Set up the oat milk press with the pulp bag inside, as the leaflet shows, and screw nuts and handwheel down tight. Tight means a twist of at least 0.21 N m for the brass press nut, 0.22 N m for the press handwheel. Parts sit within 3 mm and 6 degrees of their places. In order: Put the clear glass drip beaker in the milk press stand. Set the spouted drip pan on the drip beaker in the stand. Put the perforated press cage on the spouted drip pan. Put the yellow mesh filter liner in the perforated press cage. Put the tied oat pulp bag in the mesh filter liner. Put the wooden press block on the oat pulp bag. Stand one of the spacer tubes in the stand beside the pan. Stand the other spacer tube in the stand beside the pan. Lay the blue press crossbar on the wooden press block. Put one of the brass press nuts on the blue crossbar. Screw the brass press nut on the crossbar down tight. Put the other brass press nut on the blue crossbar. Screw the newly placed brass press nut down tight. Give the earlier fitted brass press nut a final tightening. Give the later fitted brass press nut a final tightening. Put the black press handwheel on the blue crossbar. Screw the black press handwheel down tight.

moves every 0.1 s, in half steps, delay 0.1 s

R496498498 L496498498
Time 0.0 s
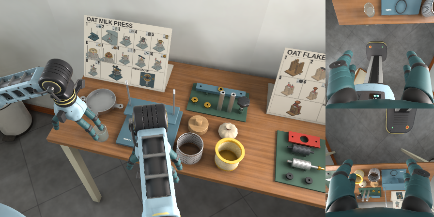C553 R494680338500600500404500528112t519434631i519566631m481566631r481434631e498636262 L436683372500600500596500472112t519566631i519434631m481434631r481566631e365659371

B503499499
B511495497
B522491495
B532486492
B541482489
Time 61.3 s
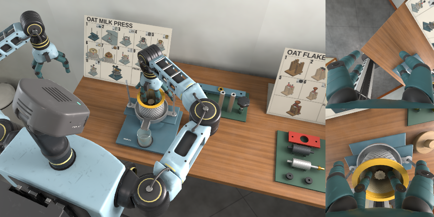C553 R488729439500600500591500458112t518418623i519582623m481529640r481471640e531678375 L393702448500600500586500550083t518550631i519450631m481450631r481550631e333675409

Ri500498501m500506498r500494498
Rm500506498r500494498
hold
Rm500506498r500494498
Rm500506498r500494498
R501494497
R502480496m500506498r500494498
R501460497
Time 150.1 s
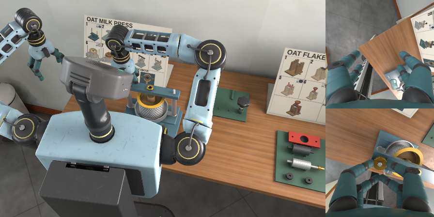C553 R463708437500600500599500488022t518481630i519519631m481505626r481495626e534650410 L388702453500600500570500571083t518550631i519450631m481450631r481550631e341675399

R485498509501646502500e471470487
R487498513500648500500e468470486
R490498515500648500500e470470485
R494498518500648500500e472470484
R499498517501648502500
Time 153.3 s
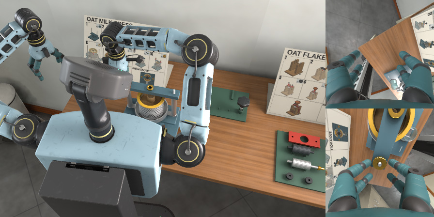C553 R459708440500600500524500403036t518475631i519526631m481525631r481475631e528643407 L388702453500600500570500571083t518550631i519450631m481450631r481550631e341675399

R513500478500354500500e527532517
R517500482500354500500e528532516
R518500484500354500500e528536516
R522498489500354500500e527536514
R524498493500354500500e526536512
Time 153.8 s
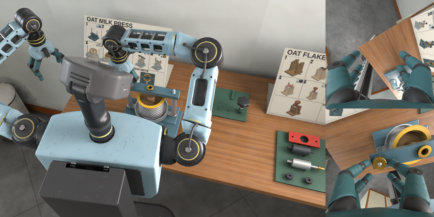C553 R462708437500600500596500472037t518474631i519526631m481525631r481474631e534650410 L388702453500600500570500571083t518550631i519450631m481450631r481550631e341675399

R524498497500352500500e523534512
R524500502500352500500e519534512
R520500506500354500500e517536513
R519500512500354500500e512532512
R516500514500354500500
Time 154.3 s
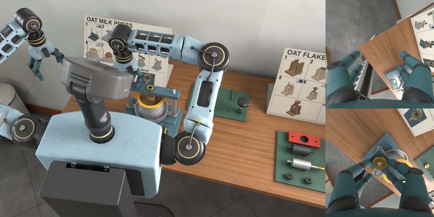C553 R466708438500600500573500569037t518474631i519526631m481525631r481474631e539657413 L388702453500600500570500571083t518550631i519450631m481450631r481550631e341675399

R514500515500362500500
R509500511500400500500
R505500504500444500500
hold
hold
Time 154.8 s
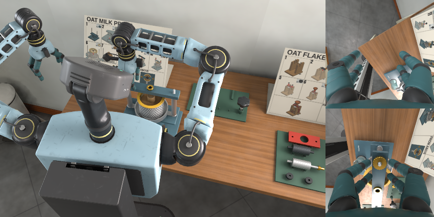C553 R468708440500600500516500599037t518474631i519526631m481525631r481474631e540661414 L388702453500600500570500571083t518550631i519450631m481450631r481550631e341675399

hold
hold
Rt500512500i500488500m500489500r500512500
R503498498500502500500t500505498i500492498m500493498r500507498
Rt500504500i500496500m500496500r500503500
R502498496500510500500m500495500r500504500
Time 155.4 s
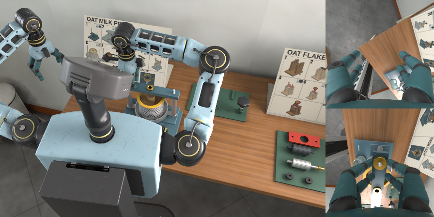C553 R468708440500600500516500599027t518479631i519522631m481519630r481481630e540661414 L388702453500600500570500571083t518550631i519450631m481450631r481550631e341675399

R499498491500546500500t500499500m500497501r500503501
R495500484500590500500i500499500m500496501
R491500482500624500500t500505499i500493498m500496499r500504499e492472491
R489500481500640500500t500513496i500482494m500485494r500514494
R485498483500644500500t500519493i500473488m500477487r500523488
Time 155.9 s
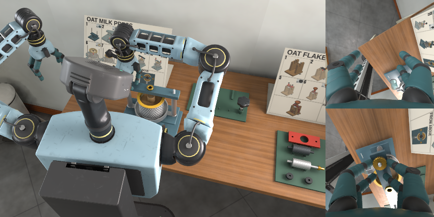C553 R466708438500600500569500573023t518481631i519520631m481512630r481487630e539657413 L388702453500600500570500571083t518550631i519450631m481450631r481550631e341675399

R484498486500646500500t500519492i500471486m500478487r500522487
R482498490500646500500t500519493i500470486m500484491r500517491
R481498495500646500500e475464490
R481498500500646500500e471462487
R482498504500646500500t501519492
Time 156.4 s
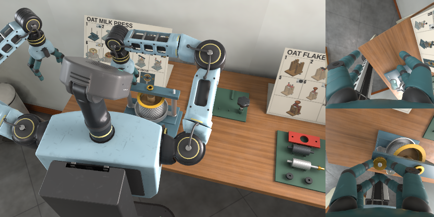C553 R462708437500600500598500478021t518482630i519519631m481505627r481495627e535651411 L388702453500600500570500571083t518550631i519450631m481450631r481550631e341675399

R484498508502646499500
R486498511502646499500
R490498515503646501500
R494498518501646502500
R500498519501646502500e475470482
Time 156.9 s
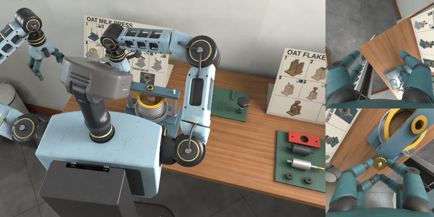C553 R459708440500600500530500405021t519482630i519519631m481505627r481495627e529645408 L388702453500600500570500571083t518550631i519450631m481450631r481550631e341675399

R503498520500646500500
R509498518500646500500
R512498516502646499500
R516498514502646499500
R518498510502646499500
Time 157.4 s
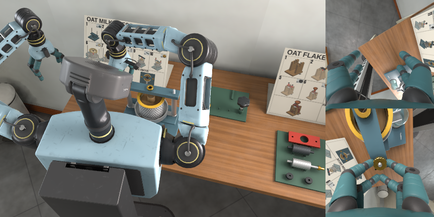C553 R460708444500600500433500426022t519482630i519519631m481505627r481495627e525639404 L388702453500600500570500571083t518550631i519450631m481450631r481550631e341675399

R521498508500648500500
R521498504500640500500e479468469
R517498501500600500500
R509498499502556499500
hold
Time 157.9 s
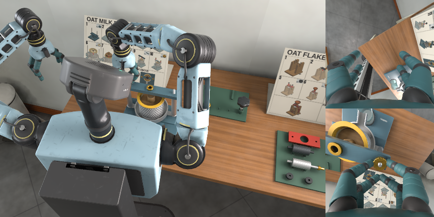C553 R464708445500600500400500500021t518482630i519519631m481505627r481495627e522633399 L388702452500600500570500571083t518550631i519450631m481450631r481550631e341675399

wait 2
R502498499
Rt500510497i500484495m500492496r500508496
Rt500501500i500501500m500499500r500499500
Rt500498500i500502500m500502500r500498500
Rt500496500i500504500m500504500r500496500
R502490496t500490500i500510500m500516502r500485502
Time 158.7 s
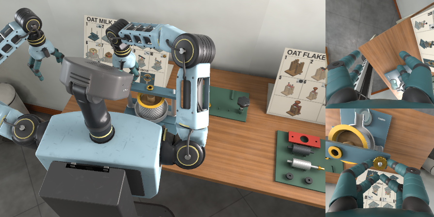C553 R464708445500600500400500503027t518479631i519522631m481508627r481492627e521633398 L388702453500600500570500571083t518550631i519450631m481450631r481550631e341675399

R502476496t500488500m500518503r500483503
R509458499500490500500t500494500i500505500m500516503r500484503
R520444506500472500500t500499500m500510502r500490502
R547446516500444500500m500506501r500494501
R581460530500414500500
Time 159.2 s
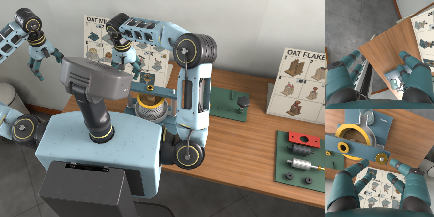C553 R466700446500600501401500489043t518470631i519530631m481526631r481473631e524632397 L388702452500600500570500571083t518550631i519450631m481450631r481550631e341675399

R610488538500390500500r500498500
R628520541500372500500m500502500
R634546535499360498500m500501500r500499500
R629566527501354497500e598562508
R624576516501354497500e593562499
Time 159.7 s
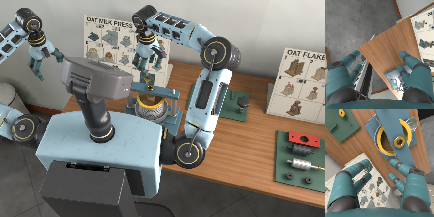C553 R490703454499600500445499416043t518471631i519530631m481529631r481472631e545642400 L388702453500600500570500571083t518550631i519450631m481450631r481550631e341675399

R618580505502354499500e589564493
R617584499502354499500e587566485
R615586493502352499500e583568478
R616590490502352499500e577568472
R615594486502354499500e572566465
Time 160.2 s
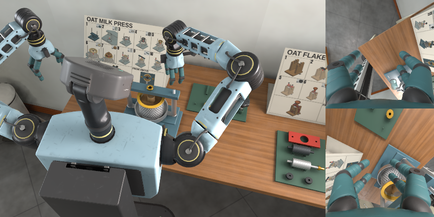C553 R514721455499600500545500411043t518471631i519530631m481529631r481471631e563655396 L388702452500600500570500571083t518550631i519450631m481450631r481550631e341675399

R619600484502356499500
R621606480501360497500
R621606480501372497500
R619600479502388499500
R602586482502412499500
